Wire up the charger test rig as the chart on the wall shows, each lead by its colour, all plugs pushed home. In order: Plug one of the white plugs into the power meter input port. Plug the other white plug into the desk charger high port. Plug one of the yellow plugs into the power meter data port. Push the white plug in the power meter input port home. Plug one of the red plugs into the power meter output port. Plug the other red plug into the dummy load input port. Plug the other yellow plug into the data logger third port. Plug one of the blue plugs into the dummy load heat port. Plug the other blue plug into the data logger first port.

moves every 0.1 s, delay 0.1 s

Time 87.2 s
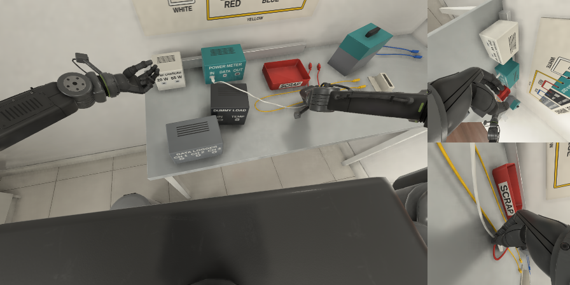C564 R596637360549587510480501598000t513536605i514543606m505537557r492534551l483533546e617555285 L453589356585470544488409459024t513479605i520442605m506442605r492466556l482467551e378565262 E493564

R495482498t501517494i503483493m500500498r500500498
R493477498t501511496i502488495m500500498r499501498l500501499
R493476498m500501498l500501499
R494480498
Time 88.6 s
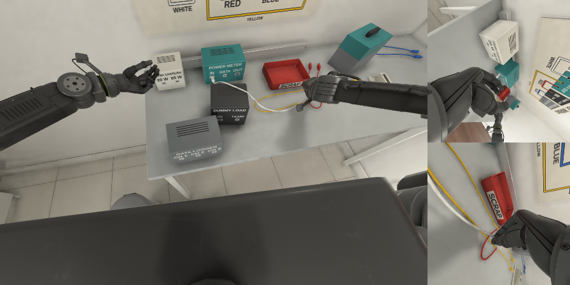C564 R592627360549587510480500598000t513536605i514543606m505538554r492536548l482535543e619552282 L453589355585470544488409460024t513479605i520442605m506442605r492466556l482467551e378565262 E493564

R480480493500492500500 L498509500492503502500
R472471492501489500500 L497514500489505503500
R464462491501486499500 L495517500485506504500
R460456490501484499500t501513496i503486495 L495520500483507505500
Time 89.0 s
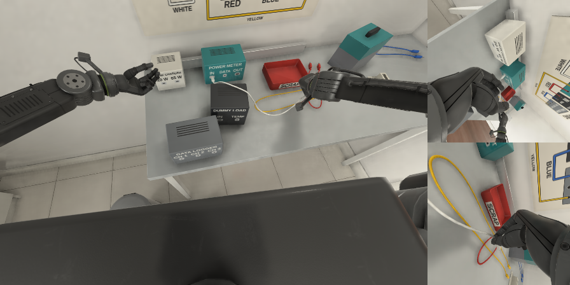C564 R584618358548586516468500595000t513536605i514543606m505538554r492536548l482535543e620550280 L452594356588477542489405471024t513479605i520442605m506442605r492466556l482467551e379564264 E493564

R457455489501483499500t501515495i503484494m500500499 L495522501481507505500
R455456488501483499500t501517494i503482493e498488502 L495523501481508505500
R453461488501482499500t502519492i504481491r500501499e494486509 L495524501481508505500
R449465489501481499500t502521491i504480490 L496522502481508505500
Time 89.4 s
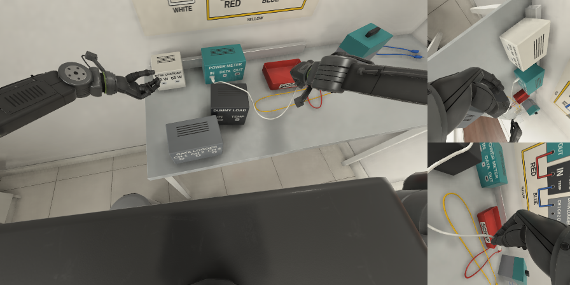C564 R571605355545585525453499588000t513535606i514543605m505538553r492536548l482535543e621548280 L451601356592489538492401491024t513479605i520442605m506442605r492466556l482467551e381562268 E493564

R446470489501481499500t502522491i504479490l500501500 L499519504483507505500
R444475490501481499500 L505515505486506504500
R444482490501480499500 L513510507491503503500
R443487491502479500500 L519506507495502502500e515498519
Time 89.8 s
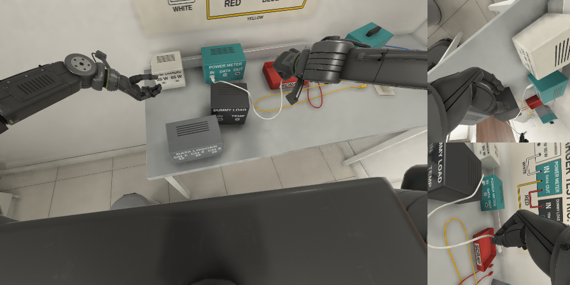C564 R550594352539584537432499573000t513536605i514543606m505538553r492537547l482535543e616542287 L452608358595501531497401511024t513479605i520442605m506442605r492466556l482467551e386562277 E493564

R442491492502479500500 L519503505
R440493492502479500500 L515501503
R439495493501478499500
R438496493501478499500e465491533 L503499500
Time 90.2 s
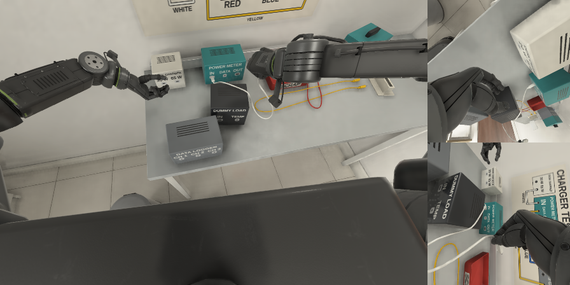C564 R532592350531583546418498557000t513536605i514543606m505538553r492537547l482535543e610540295 L457610360595503531499401513024t513479605i520442605m506442605r492466556l482467551e389562281 E493564

R439497494501479500500e464491531
R441499496502480500500e463493529
R445503499502480500500e464497526
R449507501502481500500
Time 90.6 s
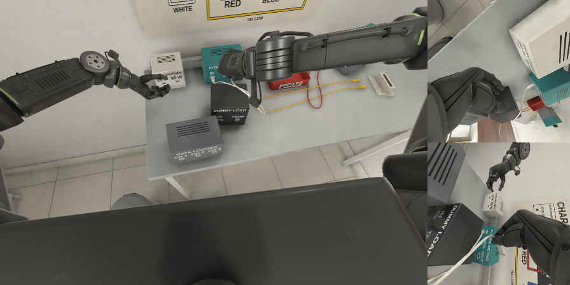C564 R511591348520582554407499536000t513536605i514543606m505538553r492537547l482535543e598537306 L458610360595503531499401513024t513479605i520442605m506442605r492466556l482467551e390562281 E493564

R452511503501481500500
R455515505501482500500
R458520508501483500500
R459523510502484500500
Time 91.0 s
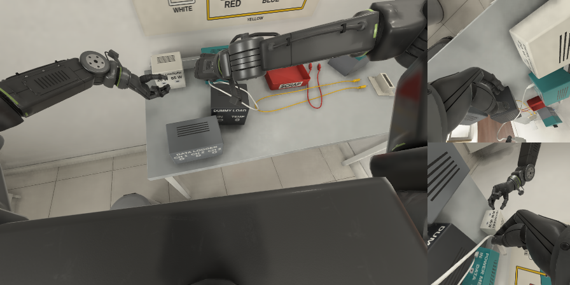C564 R494595350508581557401500515000t513536605i514544606m505538553r492537547l482535543e587538313 L458610360595503531499401513024t513479605i520442605m506442605r492466556l482467551e390562281 E493564

R459525510502485500500
R461524510502485500500e464508513
R465521510501486500500e465507511
R473517510501489500500e470502508
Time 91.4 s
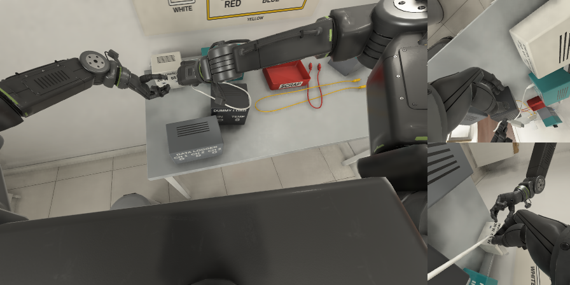C564 R480603353499580559400501497000t513536605i514544606m505538553r492537547l482535543e575541318 L458609360595503531499401513024t513479605i520442605m506442605r492466556l482467551e390562281 E493564

R481511509501492500500e479501505
R488508506501495500500
Rt502520492i504480491
Rt501514495i503485494
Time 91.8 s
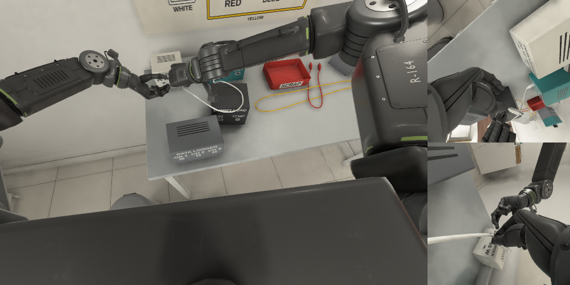C565 R473607356493580560401501487000t513536605i514544606m505538553r492537547l482535543e567541320 L458609360595503531498401513024t513479605i520442605m506442605r492466556l482467551e390562281 E493564

Rt500511496i502488495
hold
Rr500499500
hold
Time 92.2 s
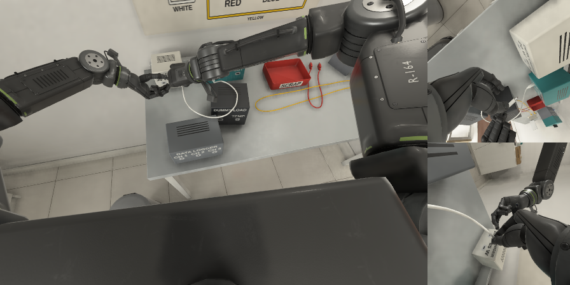C564 R472607356493580560401501487000t513536605i514544606m505538553r492537547l482535543e566542321 L458609360595503531498401513024t513479605i520442605m506442605r492466556l482467551e390562281 E493564

hold
Rl500499500
R502500499m500500501
hold
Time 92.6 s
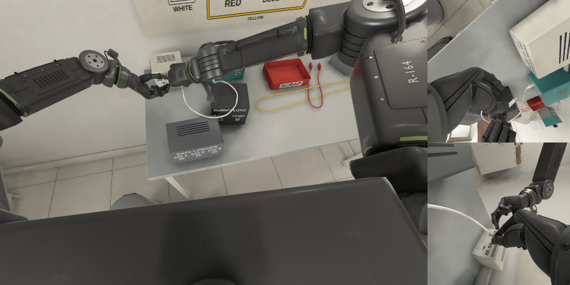C564 R473607356493580560401501487000t513536605i514544606m505538553r492536547l481535543e566542321 L458609360595503531498401513024t513479605i520442605m506442605r492466556l482467551e390562281 E493564

hold
hold
hold
hold
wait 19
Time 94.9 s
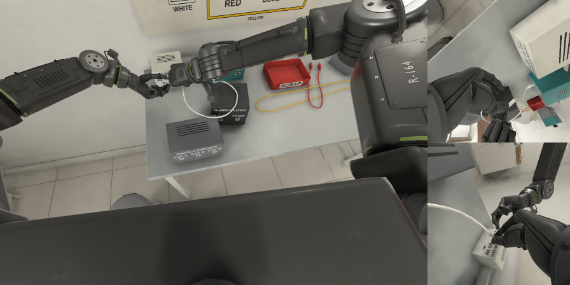C564 R473608356493580560401501487000t513536605i514544606m505538554r492536547l481535543e566542321 L458609360595503531498401513024t513479605i520442605m506442605r492466556l482467551e390562281 E493564

hold
hold
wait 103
L502497499501499500500
R501499498500502500500 L504495499501498501500
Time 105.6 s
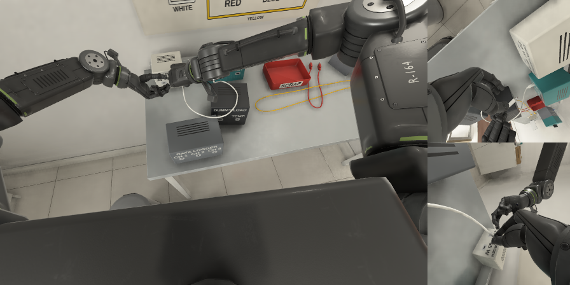C564 R473608356493580560401501487000t513536605i514544606m505538554r492536547l481535543e566542321 L458609360595503531498401513024t513479605i520442605m506442605r492466556l482467551e390562281 E493564

R502497499500504500500 L507492499502496502500
R503495499500507501500 L511489499502495502500
R505493500500509500500 L514486499503493503500
R506491500500511500500 L517483499503492503500
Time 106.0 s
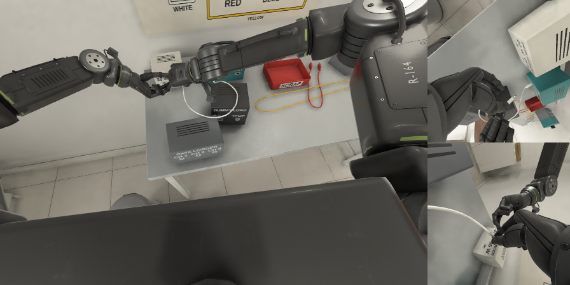C564 R473607356496580560400501493000t513536605i514544606m505538554r492536547l481535543e567543320 L460606360594504535500401511024t513479605i520442605m506442605r492466556l482467551e389559280 E493564

R506491500500512500500 L517484498503492504500
R506491499501512500500 L516485498503492503500
R506492499500512500500 L512489498502494502500
R506492499500512500500 L508492498501496501500
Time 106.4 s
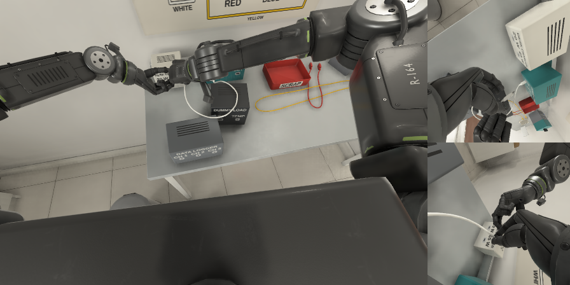C564 R475604357503580560400501504000t513536605i514544606m505538554r492536547l481535543e567543320 L464602360590506543503400508024t513479605i520442605m506442605r492466556l482467551e388555281 E493564

R506493499500511500500 Le502492503
R506493499500510500500 L502497499
R504494499501507500500
R503496499500505500500
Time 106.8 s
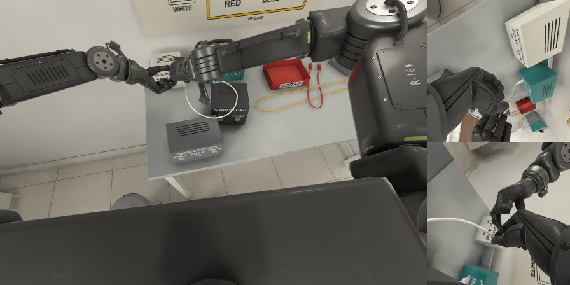C564 R478602357512580558402501519000t513536605i514544606m505538554r492536547l481535543e567544321 L466601360588506546503400507024t513479605i520442605m506442605r492466556l482467551e389551281 E493564

hold
hold
hold
hold
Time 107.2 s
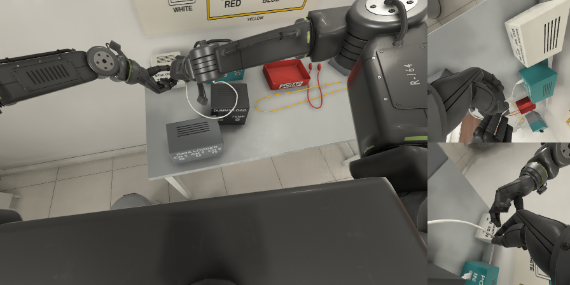C564 R478602357514580558402501522000t513536605i514544606m505538554r492536547l481535543e567544321 L466601360588506546503400507024t513479605i520442605m506442605r492466556l482467551e389551281 E493564

hold
hold
hold
hold
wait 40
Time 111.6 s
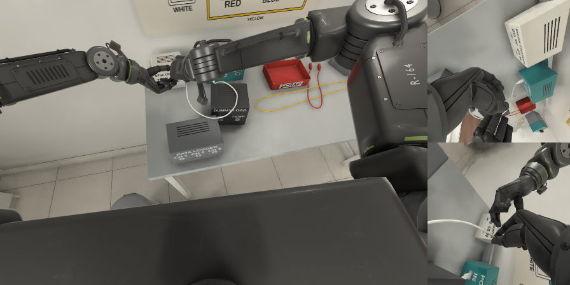C564 R478602357514580558402501522000t513536605i514544606m505538554r492536547l481535543e567544321 L466601360588506546503400507024t513479605i520442605m506442605r492466556l482467551e389551281 E493564

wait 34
L502500499
L503501500501501500500
L505502501
L508502502500502500500
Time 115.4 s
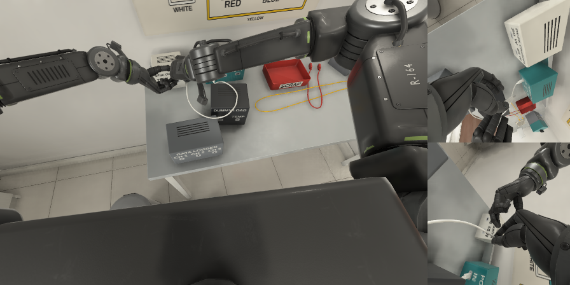C564 R478602357514580558402501522000t513536605i514544606m505538554r492536547l481535543e567544321 L467601360589506546503400507024t513479605i520442605m506442605r492466556l482467551e389552282 E493564

L510503503500503501500
L511503503500504501500
L511503503500504500500
L510502503500504500500
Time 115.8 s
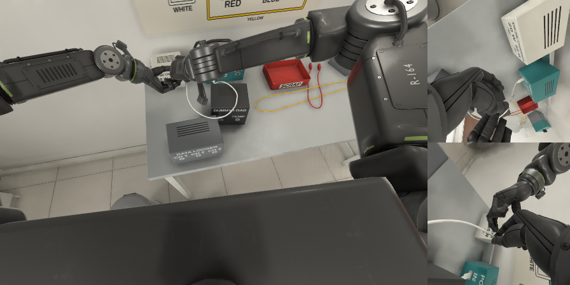C564 R478602357514580558402501522000t513536605i514544606m505538554r492536547l481535543e567544321 L469602361590507543504400507024t513479605i520442605m506442605r492466556l482467551e391553284 E493564

L508501502
L505500501
hold
hold
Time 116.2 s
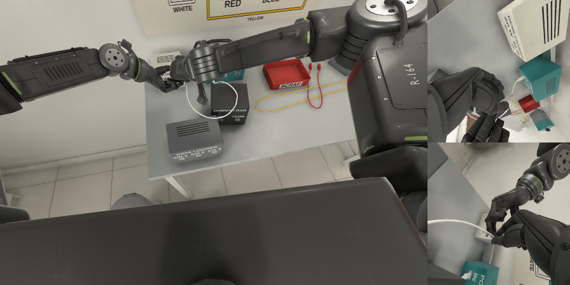C564 R478602357514580558402501522000t513536605i514544606m505538554r492536547l481535543e567544321 L472603362591507540504400507024t513479605i520442605m506442605r492466556l482467551e393554286 E493564

hold
hold
hold
L502499498
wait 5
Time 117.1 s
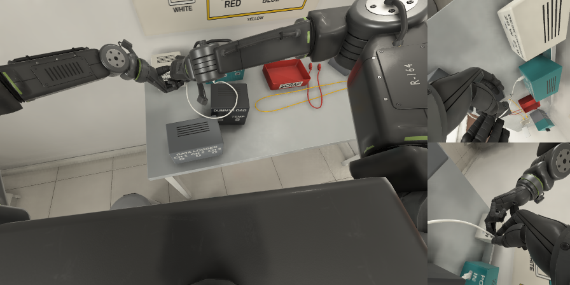C564 R478602357514580558402501522000t513536605i514544606m505538554r492536547l481535543e567544321 L472603362591507540504400507024t513479605i520442605m506442605r492466556l482467551e393554286 E493564

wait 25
L501499499501500500500
L501499499501499500500t500499500i500501500
L502499499502497500500
L503499499503495500500m500501500
L505499498504493500500t500499500i500501500
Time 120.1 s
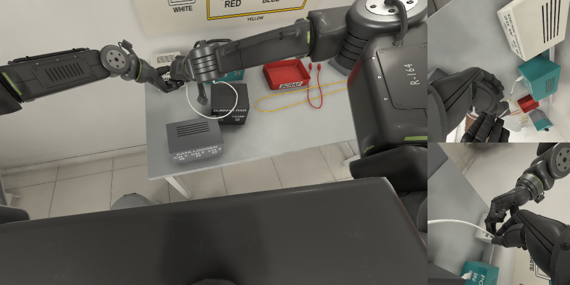C564 R478602357514580558402501522000t513536605i514544606m505538554r492536547l481535543e567544321 L472603362590506543504400505023t513478605i520443605m506442605r492466556l482467551e393554286 E493564

L506498498505492500500
L505498498505492500500t500499500i500502500m500501500
L504498499505493499500t500499500i500501500
L503498499504495499500i500501500m500501500
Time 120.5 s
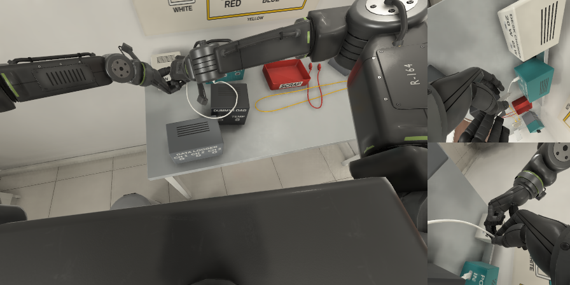C564 R478602357514580558402501522000t513536605i514544606m505538554r492536547l481535543e567544321 L474602362587503550504400500021t513477605i520444605m505444605r492466556l482467551e393550286 E493564

L502498498
hold
L501499498500499500500
hold
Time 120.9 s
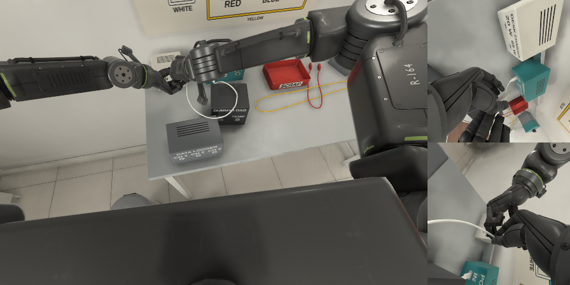C564 R478602357514580558402501522000t513536605i514544606m505538554r492536547l481535543e567544321 L474602362585501553503400498020t513477605i520445605m505444605r492466556l482467551e393547287 E493564

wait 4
Lt500499500i500501500m500501500
L501501499
L501502500t500497500i500503500m500503500
L501502500t500494500i500505500m500505500
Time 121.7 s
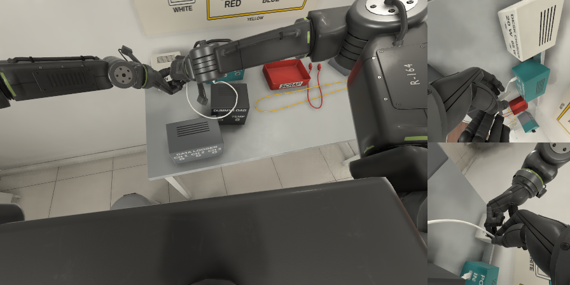C564 R478602357514580558402501522000t513536605i514544606m505538554r492536547l481535543e567544321 L474602362585501553503400498019t513476605i520445605m505445605r492466556l482467551e393547287 E493564

Li500506500m500505500
Lt500494500i500506500m500505500
Lt500494500i500506500m500505500
Lt500494500i500506500m500506500
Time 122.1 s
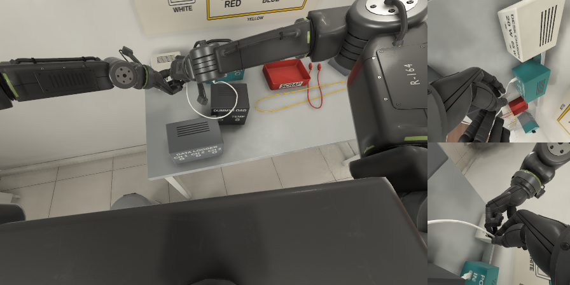C564 R478602357514580558402501522000t513536605i514544606m505538554r492536547l481535543e567544321 L474603363585501553503400498007t513471605i520451606m505450605r492466556l482467551e394548287 E493564

Lt500494500i500505500m500506500
Lt500495498i499504498m500503498l500500499
Lt501490496i498505498m499504497r500500498l501500498
hold
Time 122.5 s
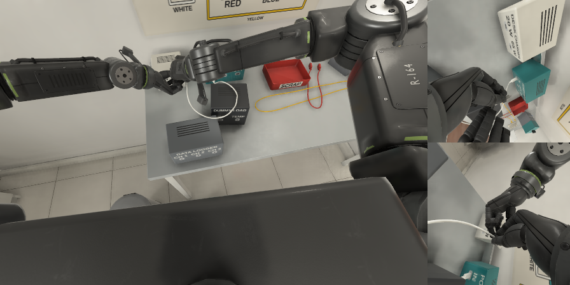C564 R478602357514580558402501522000t513536605i514544606m505538554r492536547l481535543e567544321 L474603363585501553503400498000t513465605i520457606m506455606r492466556l482467550e394548287 E493564

Lt501490496i499504498m499505498r500500497l501500498
Lt501491497l501500498
Lr500500498
Li499504499r500500498l500500498
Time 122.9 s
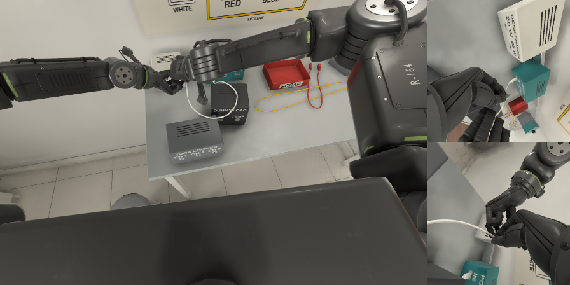C564 R478602357514580558402501522000t513536605i514544606m505538554r492536547l481535543e567544321 L474603363585501553503400498000t513464604i520458605m505455605r492466553l483467548e394548287 E493564

Lr500500498l500500498
Lt501493497i499502499m500504498
Lt500501499i500496500m500498499r500500501l500500501
Lt500509500i501489501m501492500r500500502l500500503
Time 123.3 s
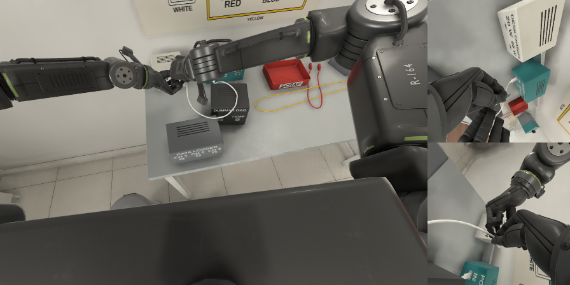C564 R478602357514580558402501522000t513536605i514544606m505538554r492536547l481535543e567544321 L474603363585501553503400498000t513464604i520458605m505455605r492467551l483467546e394548287 E493564

Lt500512500i502487501m500490500r500499504
Lt500511501i500491500
Lr500500502l500500502
Lm500499500
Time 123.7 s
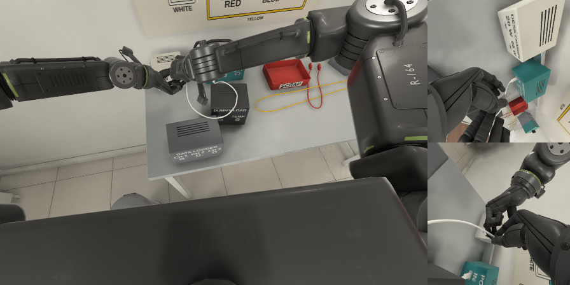C564 R478602357514580558402501522000t513536605i514544606m505538554r492536547l481535543e567544321 L474603363585501553503400498018t513475604i520445606m505445605r492466554l482467549e394548287 E493564

hold
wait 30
L501499498500501501500
L502499499499502502500
L502499499497504503500
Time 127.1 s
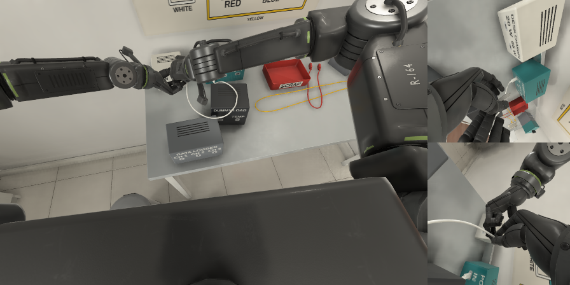C564 R478602357514580558402501522000t513536605i514544606m505538554r492536547l481535543e567544321 L474603363585501553503400498020t513477605i520445605m505445605r492466555l482467550e394548287 E493564

L503499500496506504500
L503499500494509505500
L504499501493510506500
L504499501493511507500
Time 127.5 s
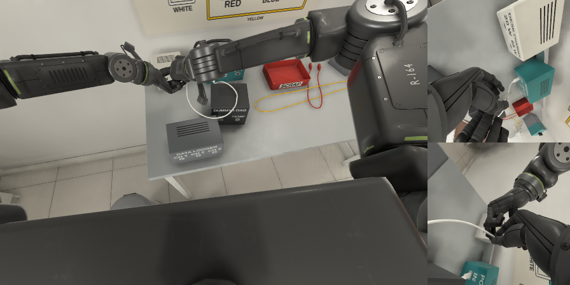C564 R478602357514580558402501522000t513536605i514544606m505538554r492536547l481535543e567544321 L475603363588508546508400503020t513477605i520445605m505445605r492466555l482467550e395550288 E493564

L505498501493511507500
L504498501493510506500
L504498500494509505500
L502498500495507504500
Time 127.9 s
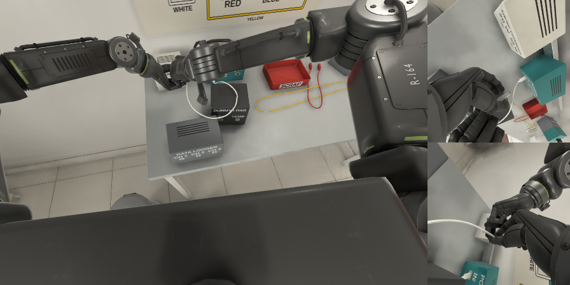C565 R478602357514580558402501522000t513536605i514544606m505538554r492536547l481535543e567544321 L476603363592518535515402509020t513477605i520445605m505445605r492466555l482467550e398550291 E493564

L502499499497505503500
hold
L501499499
hold
